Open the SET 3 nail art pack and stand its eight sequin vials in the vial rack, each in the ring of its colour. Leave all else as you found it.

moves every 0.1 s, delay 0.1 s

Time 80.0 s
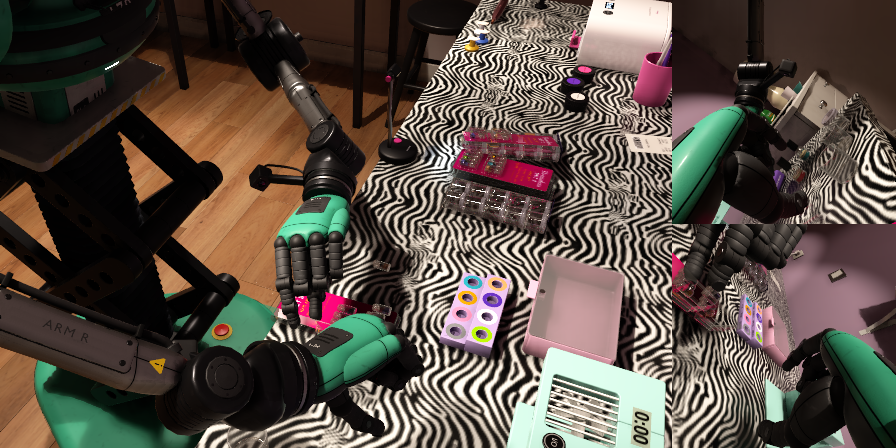C541 R514631338556583500551466579039t515509625i515584626m506543574r490540566l478540560e409550321 L491632364507572431531564570033t515486625i515421626m507456574r490460566l479461560e472617493

hold
L499500499
L499501497
L497502495
L496503495
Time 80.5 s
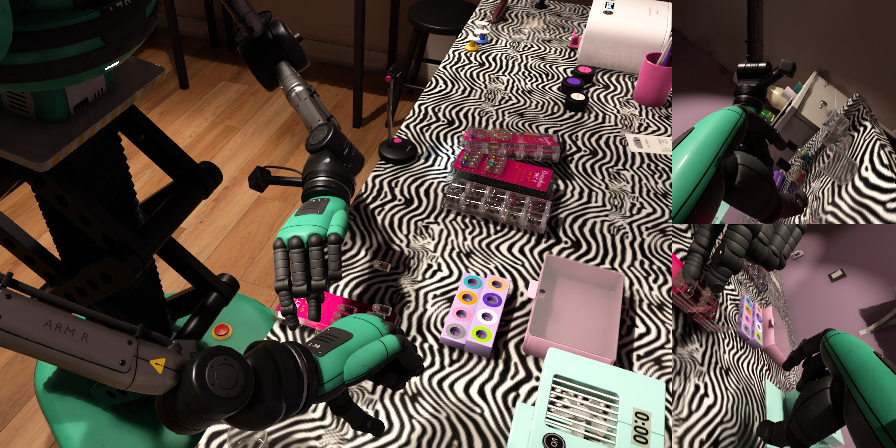C541 R514631338556583500551466579039t515509625i515584626m506543574r490540566l478540560e409550321 L491632363507572431531564570033t515486625i515421626m507456574r490460566l479461560e472617492

L496503494
L497504494
L498503495
L499503497
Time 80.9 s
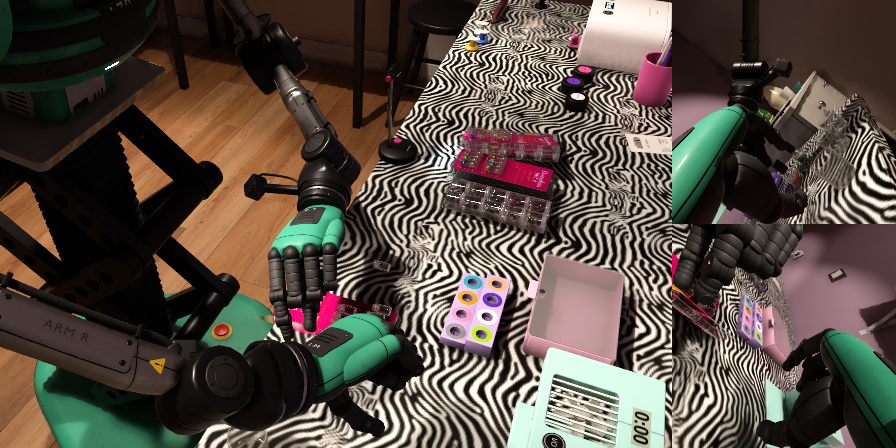C541 R514631338556583500551466579039t515509625i515584626m506543574r490540566l478540560e409550321 L489634361507572431531564570033t515486625i515421626m507456574r490460566l479461560e471617490

hold
hold
hold
R497498497501500500500e501496500
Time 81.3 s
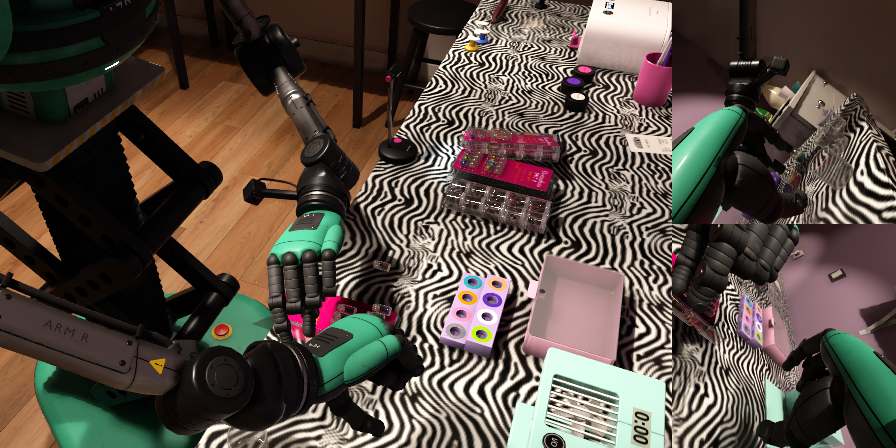C541 R514631338556583500551466579039t515509625i515584626m506543574r490540566l478540560e409550321 L489634360507572431531564570033t515486625i515421626m507456574r490460566l479461560e471617490

R495496494502500500500 L499501499
R493495490503500500500e497494500
R491494487504501500500e497493500 L499500498
R489494486504501500500e497491501 L499502498
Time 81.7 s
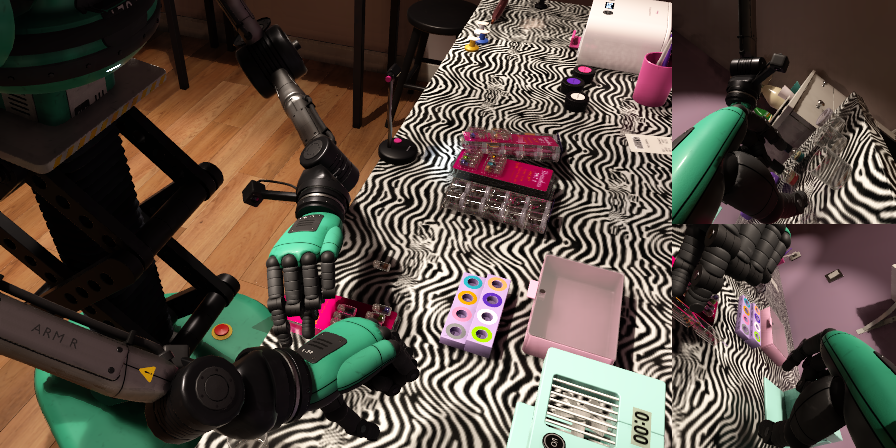C541 R512629336556583502551464578039t515509625i515584626m506543574r490540566l478540560e408548321 L489635360507572431531564570033t515486625i515421626m507456574r490460566l479461560e471618489

R489495487505501500500 L499503498e499498497
R490493486505501500500 L500501498
R488497486505501500500 L499505499
R490494486504500500500 L500500498
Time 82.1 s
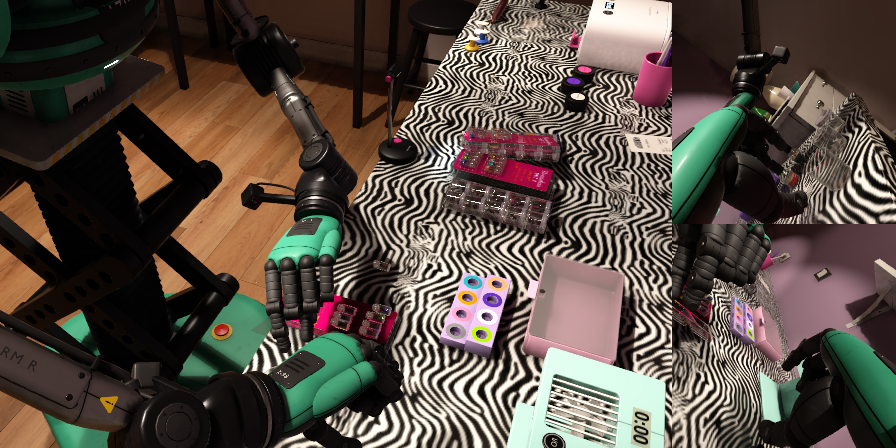C541 R507627330556583507553458574039t515509625i515584626m506543574r490540566l478540560e405546320 L488636359507572431531564570033t515486625i515421626m507456574r490460566l479461560e470617488

R490495486504500500500 L499501499
R491496489504501500500 L499501499
R493497492
R497498496501500500500 L500500500
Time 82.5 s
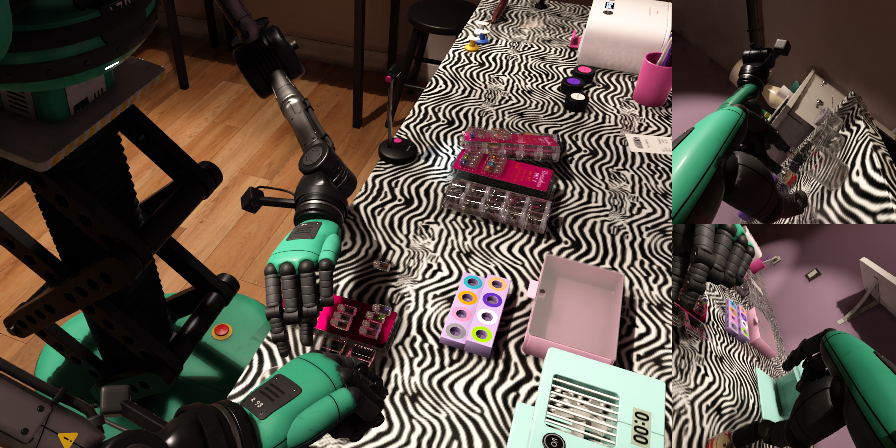C541 R504625325556582511553454571039t515509625i515584626m506543574r490540566l478540560e403547320 L488636359507572431531564570033t515486625i515421626m507456574r490460566l479461560e470617488

hold
hold
L500500500
hold
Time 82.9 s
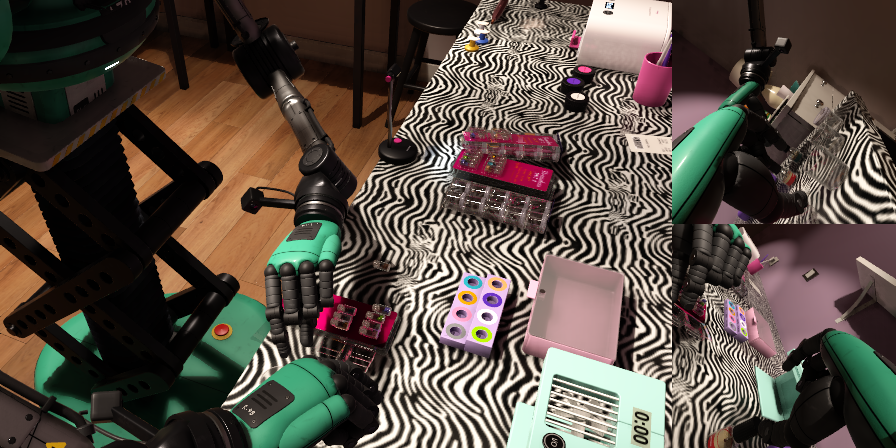C541 R503625324556582512553453571039t515509625i515584626m506543574r490540566l478540560e402547320 L488637358507572431531564570033t515486625i515421626m507456574r490460566l479461560e470617488

L499500500
L499501499
L499502499
L499503499
L499503498
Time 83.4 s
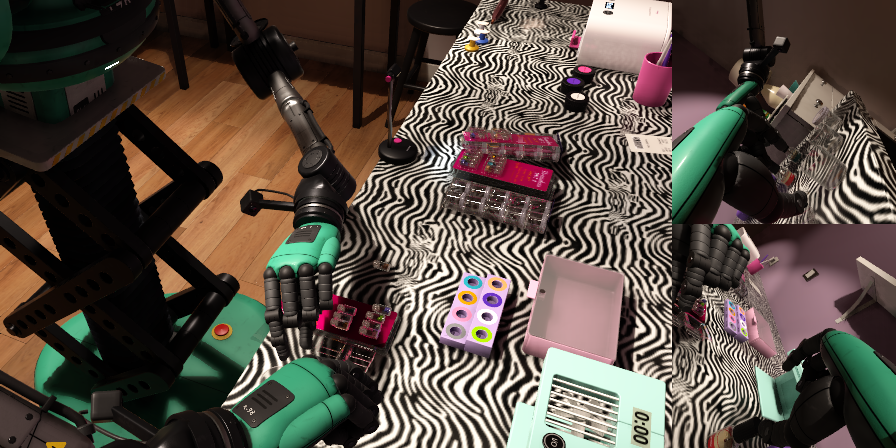C541 R503625324556582512553453571039t515509625i515584626m506543574r490540566l478540560e402547320 L488637358507572431531564570033t515486625i515421626m507456574r490460566l479461560e470617487

L500502498
L500502499
L500502499
hold
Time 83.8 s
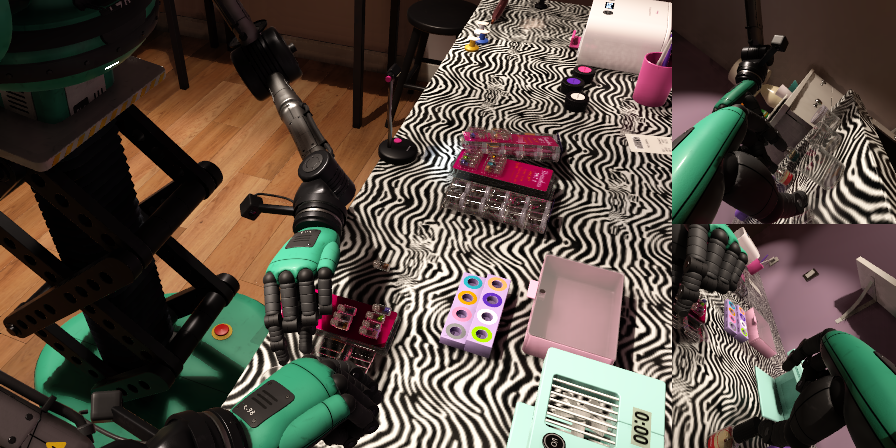C541 R503625324556582512553453571039t515509625i515584626m506543574r490540566l478540560e402547320 L488639357507572431531564570033t515486625i515421626m507456574r490460566l479461560e469618486

hold
hold
L501493504501499497500t500494500i500506500
L503486508503498494500t500488500i500511500
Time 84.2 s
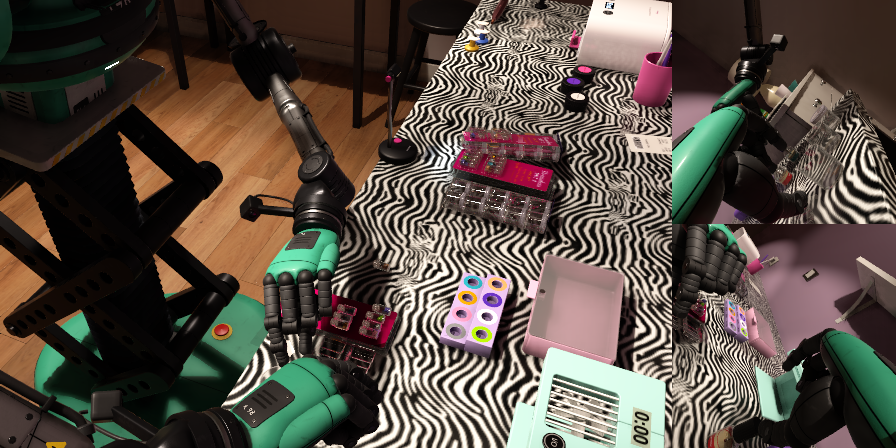C541 R503625324556582512553453571039t515509625i515584626m506543574r490540566l478540560e402547320 L488638358508572431532563571031t515485625i515422626m507456574r490460566l479461560e470617487

L507485515505497489500t500488500i500512500
L510489521506495486500t500498499i500503499
L513496525507494485500t500494499i501507499m500500498r500500497l500500498
L515501526507495485500t500496500i500503500m499500500r499500500l501500500
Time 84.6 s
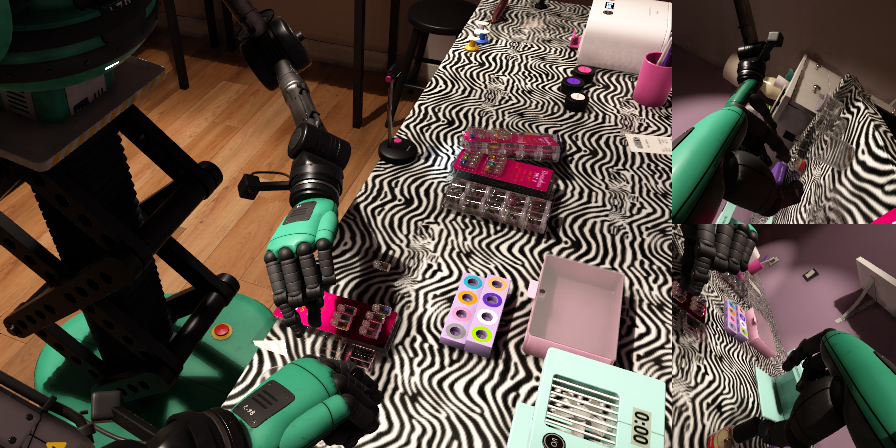C541 R503625324556582512553453571039t515509625i515584626m506543574r490540566l478540560e402547320 L493634366526575439537551578017t515475624i515432625m507456574r490460566l479461559e472616495

L515504526507495485500t500497500i500503500m500501500r500500499
L514506526507495485500t500496499i500505499m500500498r500500498l500500498
L514506527507495484500t500499500i500501500m500500501r500500501l500500501
L515506527507494484500t500496499i500504499m500500499r500500499l500500499
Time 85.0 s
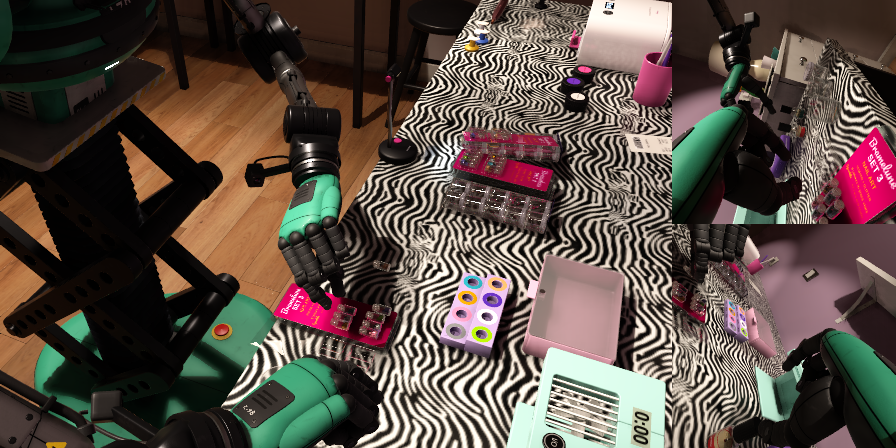C541 R503625324556582512553453571039t515509625i515584626m506543574r490540566l478540560e402547320 L499635376544573448540536584009t515470624i516437625m507456573r490460564l479461558e470617501

L515505527507494485500t500501501i500498501m500500502r500500502l500500502
L514505527507495485500
L514508528507495485500l500500501
L514512529507495485500
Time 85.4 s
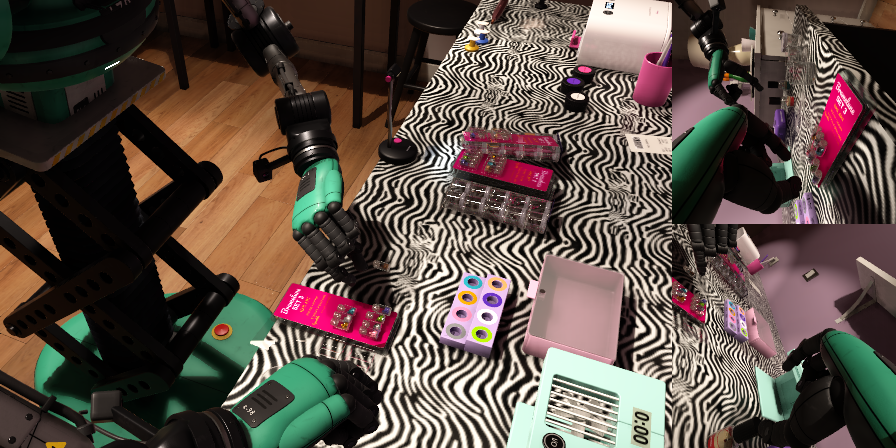C541 R503625324556582512553453571039t515509625i515584626m506543574r490540566l478540560e402547320 L506638390565565461539516591010t515471625i516435626m507456574r490460566l479461560e465618511

L513515531507495485500
L512516531507495486500
L508516524504496491500
L505516515
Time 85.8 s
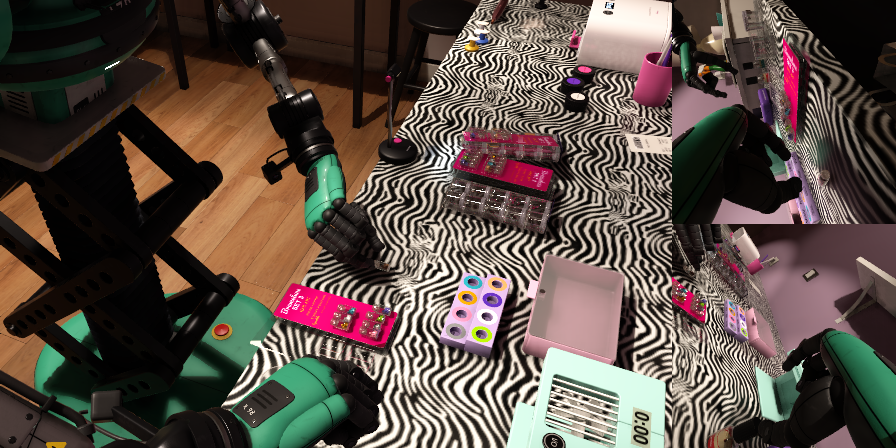C541 R503625324556582512553453571039t515509625i515584626m506543574r490540566l478540560e402547320 L511643402578555470535501594010t515471625i516435626m507456574r490460566l479461560e461619518

L502511507
hold
hold
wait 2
L500503500
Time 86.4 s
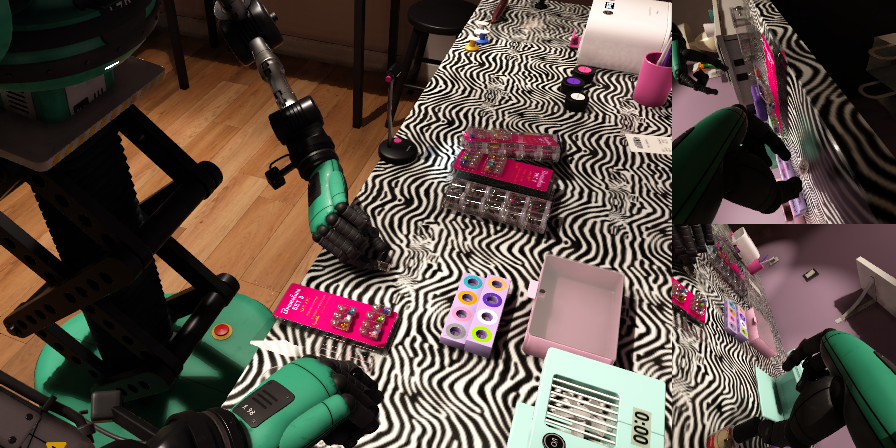C541 R503625324556582512553453571039t515509625i515584626m506543574r490540566l478540560e402547320 L512647404579554471534500594010t515471625i516435626m507456574r490460566l479461560e459618520

L500507500
L500508500
L500506500
L500505501
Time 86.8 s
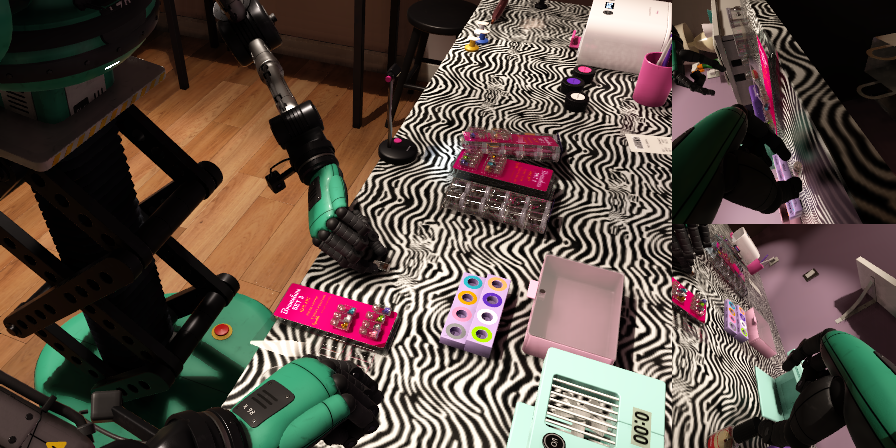C541 R503625324556582512553453571039t515509625i515584626m506543574r490540566l478540560e402547320 L512649404579554471534500594010t515471625i516435626m507456574r490460566l479461560e458619520

L500503501
hold
hold
Lt500496500i500503500
Lt500494500i500506500
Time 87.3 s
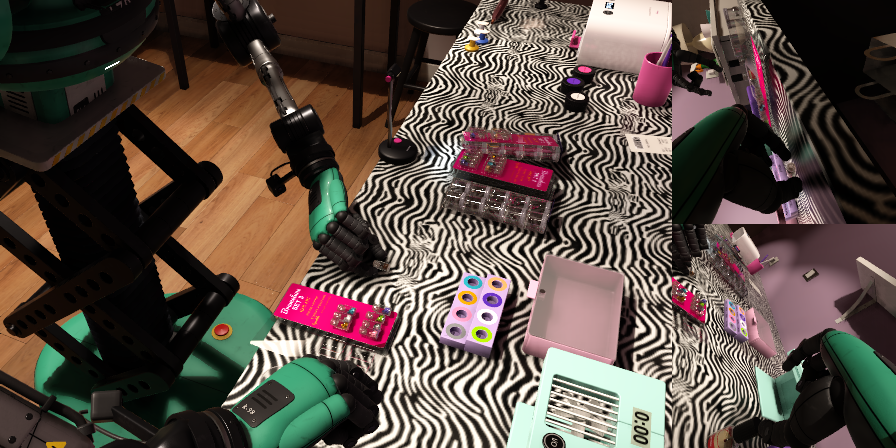C541 R503625324556582512553453571039t515509625i515584626m506543574r490540566l478540560e402547320 L512650405579554471534500594010t515471625i516435626m507456574r490460566l479461560e458619520

Lt500494500
Lt500494500i501506500
Lt500495500i501506500
Lt500499500i500504500
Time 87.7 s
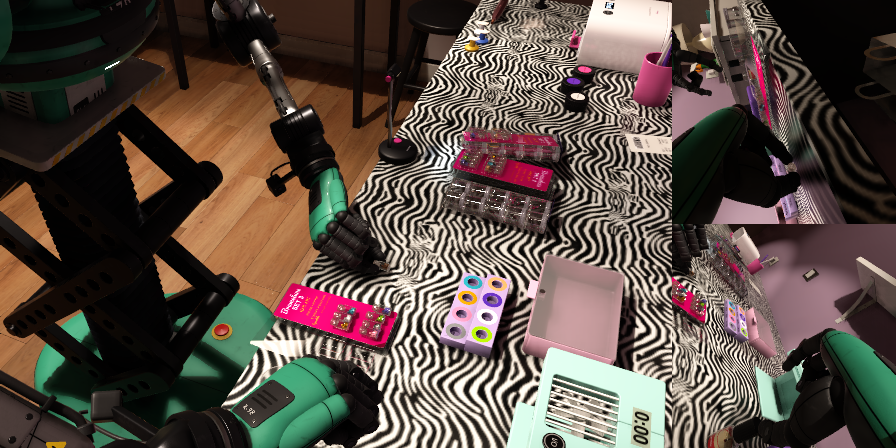C541 R503625324556582512553453571039t515509625i515584626m506543574r490540566l478540560e402547320 L512650405579554471534500594001t515465625i516441626m507456574r490460566l479461560e458619520

L500500500t500495498i500506498m500500499r500500499l500500499
Lt501492497i501508497m500500497r500500497l500500497
Lt501493498i501504498
Lt501495498m500500497r500500497l501500497
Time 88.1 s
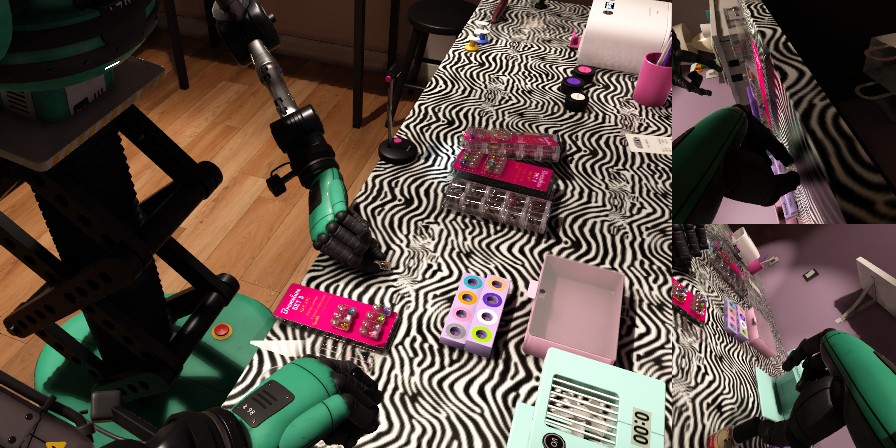C541 R503625324556582512553453571039t515509625i515584626m506543574r490540566l478540560e402547320 L512650405579554471534500594000t515464625i516443626m507456573r490460565l479461559e458619520

Lm500500497r500500497
Lm500500497r500499498l500499498
hold
hold
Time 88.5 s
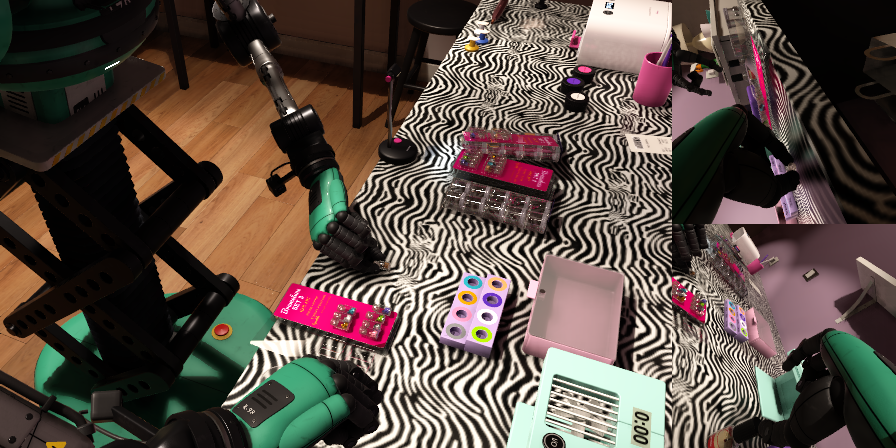C541 R503625324556582512553453571039t515509625i515584626m506543574r490540566l478540560e402547320 L512650404579554471534500594000t515464624i516443626m507456569r490460561l479460555e458619520

L500498500
L500497500
L500494500
L500492500
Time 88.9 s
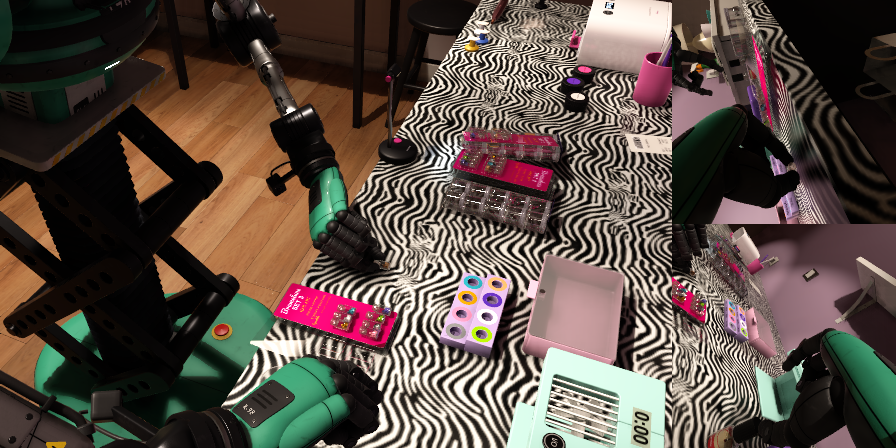C541 R503625324556582512553453571039t515509625i515584626m506543574r490540566l478540560e402547320 L512650404579554471534500594000t515464624i516443626m507456569r490459561l479460555e458619520

L500490501
L500489501
L500487500
L500488499
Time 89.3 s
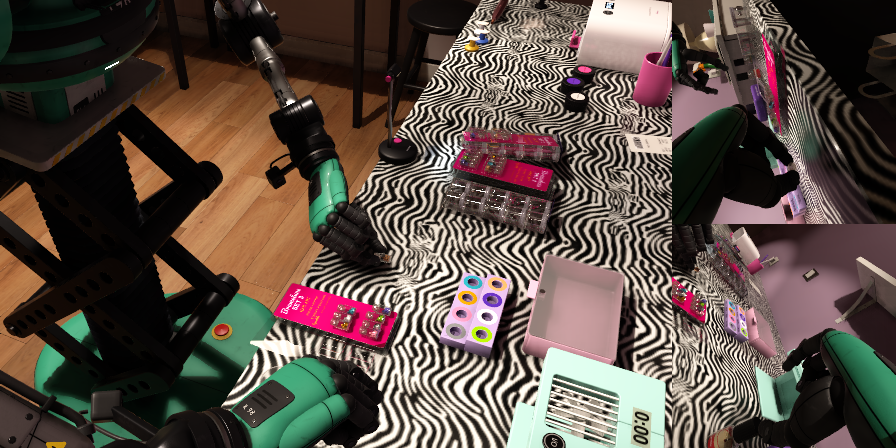C541 R503625324556582512553453571039t515509625i515584626m506543574r490540566l478540560e402547320 L512645405579554471534500594000t515464624i516443626m507456569r490459561l479460555e459618521

L500493500
L500497500
hold
hold
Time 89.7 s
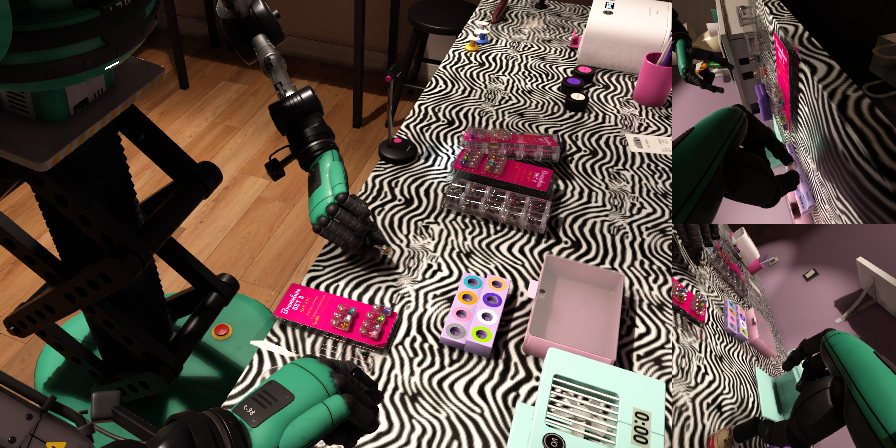C541 R503625324556582512553453571039t515509625i515584626m506543574r490540566l478540560e402547320 L512643404579554471534500594000t515464624i516443626m507456569r490459561l479460555e460618521

L501496499498498502500
L502493499496495505500
L503492498494492507500
L504493498492489509500
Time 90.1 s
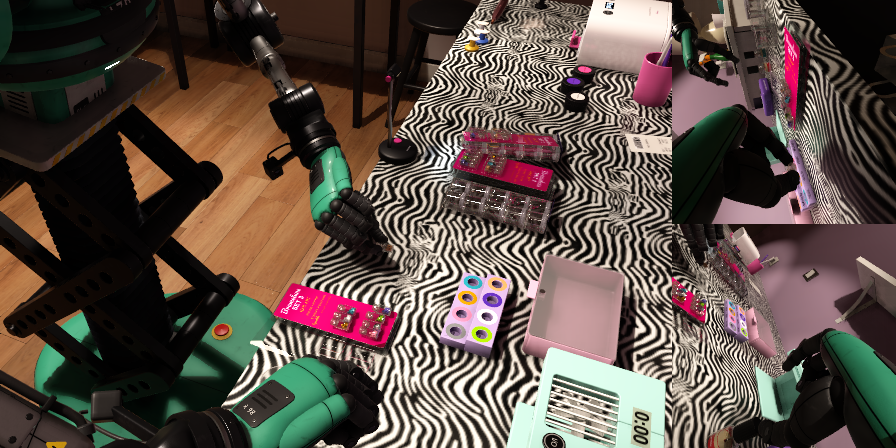C541 R503625324556582512553453571039t515509625i515584626m506543574r490540566l478540560e402547320 L513641404578557473529506595000t515464624i516443626m507456569r490459561l479460555e459618520

L506493498491488510500
L508494498491488511500
L509494497491488510500e479511482
L509495496491487510500m500500499r500500499
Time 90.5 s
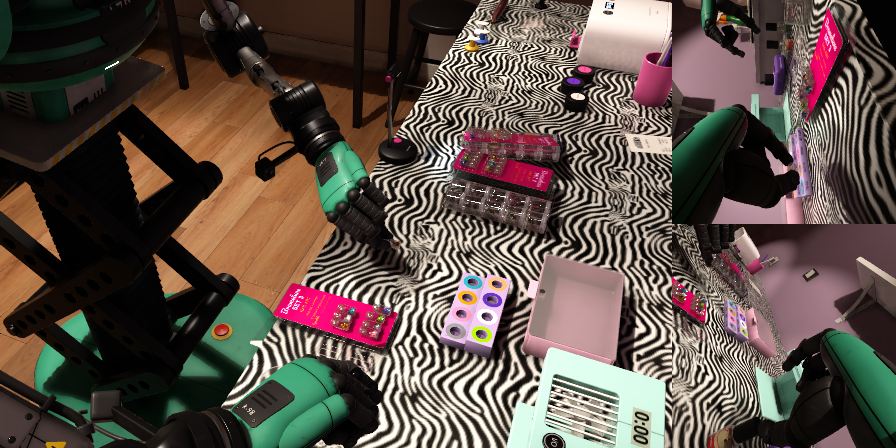C541 R503625324556582512553453571039t515509625i515584626m506543574r490540566l478540560e402547320 L515639403573565478511521597000t515464624i516443626m507456569r490459561l479460555e452622515

L510495496491487510500i501505498
L511494496491488510500i501506498
L512495496490488510500t501495499m500500499r500499499l500500499e492503483
L513495496490488510500e499502485
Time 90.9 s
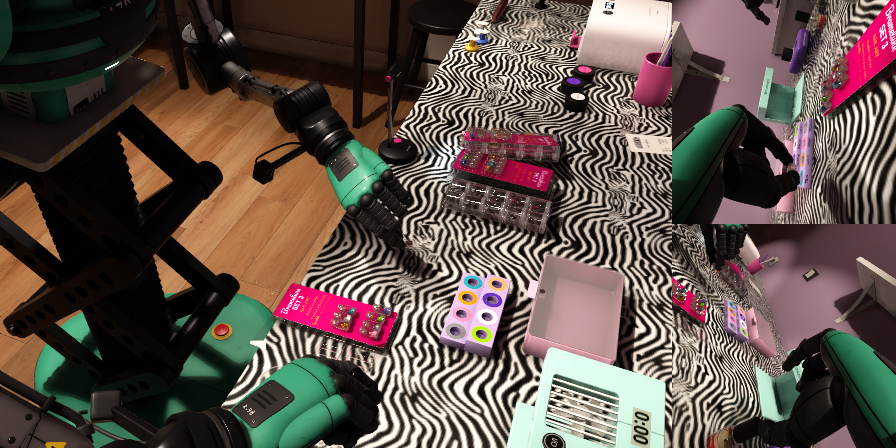C541 R503625324556582512553453571039t515509625i515584626m506543574r490540566l478540560e402547320 L520637402565573481487536592000t516464624i516443625m507456568r490459560l478460554e444626504

L515494496491488510500t500494498m500500499e503501486
L515495496491488510500m500500499r499500499e504501486
L515495495491488510500e504500485
L515497495491488510500e505499485
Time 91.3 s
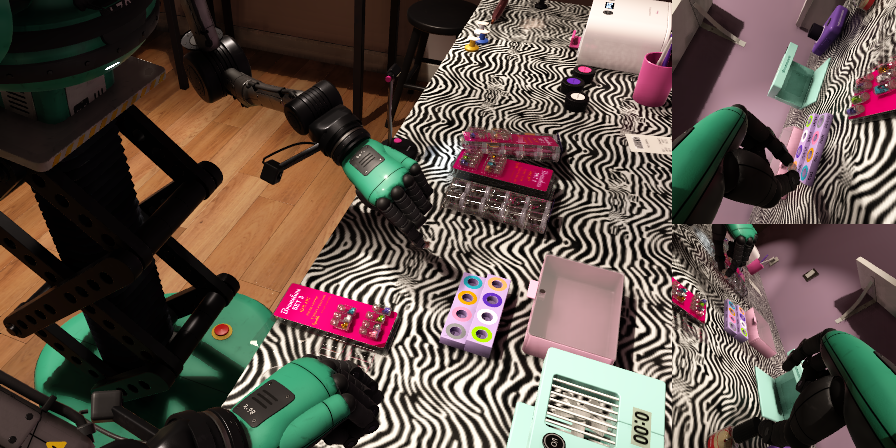C541 R503625324556582512553453571039t515509625i515584626m506543574r490540566l478540560e402547320 L526635400558579481468544584000t516464624i516443625m507456567r490458559l478460554e446627500

L515497495491488510500m500500499l500499499e506499485
L515497495491488510500t501494499r500499499e506498485
L516497495491488510500i501506498m500500499e507498486
L516497495491488510500t501493498e508497486
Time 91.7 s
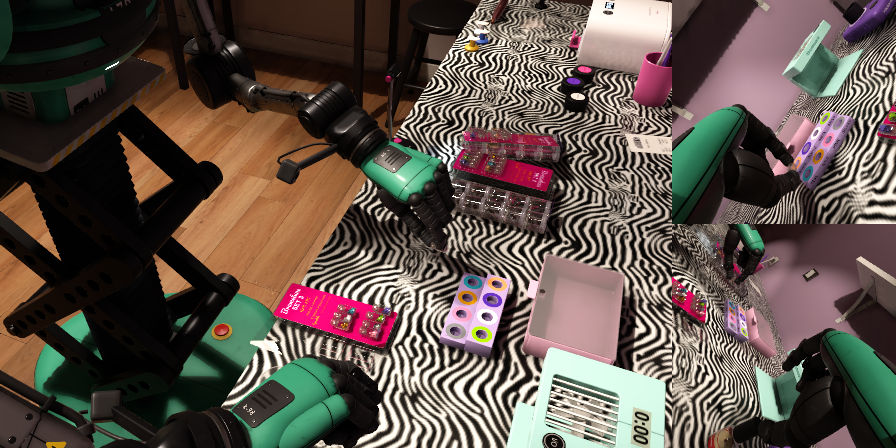C541 R503625324556582512553453571039t515509625i515584626m506543574r490540566l478540560e402546320 L533634398548585479445548568000t516464624i516443625m507456566r490458558l478459553e449626492

L516499496491488510500m500500499r500500499e509497487
L516499496491488510500e510496488
L516499496490488510500i500507498l501500499e511496489
L515499496490488510500e511496489
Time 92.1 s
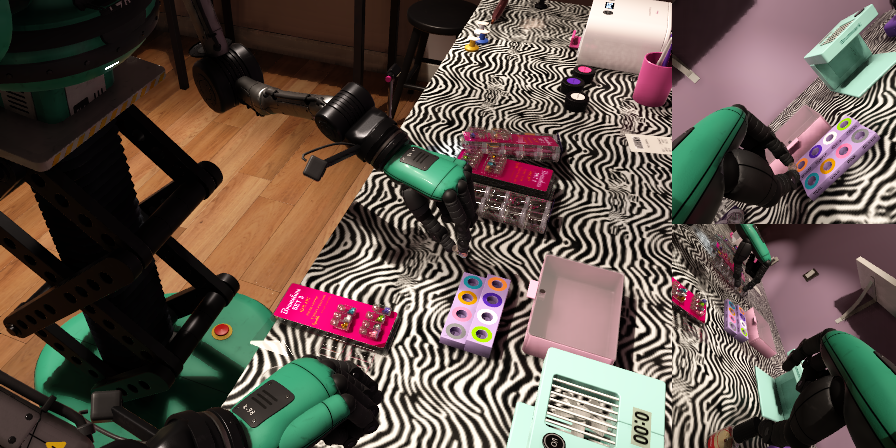C541 R503625324556582512553453571039t515509625i515584626m506543574r490540566l478540560e402547320 L538635396540588475429547552000t516463624i516443625m507456565r490458558l478459553e452625488

L514500496491488510500e511495489
L514500496491488510500e511494489
L513500497491488510500e511494490
L512501497491488511500e511495491
